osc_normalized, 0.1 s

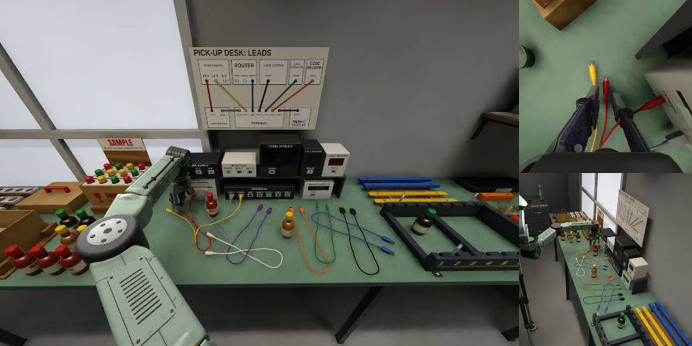R 813 359 43, 0 24 -97, 84 -52 -13, 21. Base. Head 0 33. Camera 246 0 579, 84 0 -54, 0 -100 0

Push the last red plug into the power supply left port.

[0.001, 0.003, -0.047, 0.000, 0.000, 0.000, 0.70, 0.000, 0.000, 0.000, 0.000, 0.000]
